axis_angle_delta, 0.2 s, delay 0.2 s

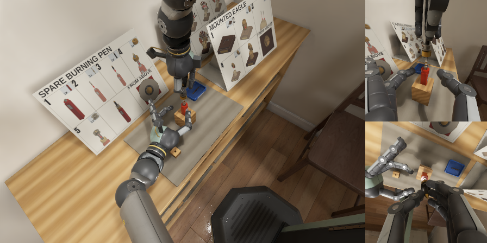R 561 -22 239, 3 -6 -100, 42 -90 7, 7, tips 0 -12 145, 23 9 147, 0 13 148, -23 9 147. L 545 24 160, 32 -95 -8, -95 -32 1, 45, tips 0 32 145, 23 -101 131, 0 -31 146, -23 -103 129. Base. Camera 266 284 717, 37 -37 -85, -75 -66 -5

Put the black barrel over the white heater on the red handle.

right position: -0.2 0.0 -0.3; gripper: 0.0; thumb: 0.0 0.2 0.0; index: 0.0 0.0 0.0; middle: 0.0 -0.4 -0.1; ring: 0.0 0.0 0.0
left position: 0.0 0.0 0.0; gripper: 4.5; thumb: 0.0 0.0 0.0; index: 0.0 -0.2 -0.2; middle: 0.0 0.0 0.0; ring: 0.0 0.1 0.1
base: 0.0 0.0 0.0
